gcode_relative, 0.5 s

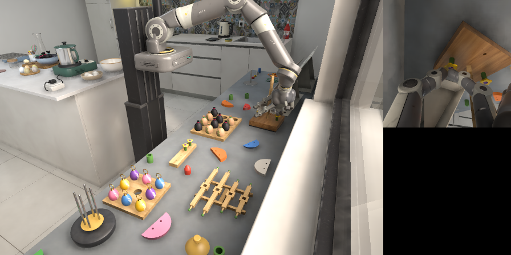R 652 206 889, -10 41 -90, -93 -36 -6, 0, tips 0 -10 176, 30 125 157, 0 11 178, -30 125 157. Base. Camera 840 -1044 1451, -45 76 -48, 87 49 -3

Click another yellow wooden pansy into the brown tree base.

G91 G1 X0.2 Y0.0 Z-5.2
M100 (thumb) 0.0 15.7 -7.7
M100 (index) 0.0 -8.7 7.2
M100 (middle) 0.0 -20.0 -11.7
M100 (ring) 0.0 -8.0 6.6
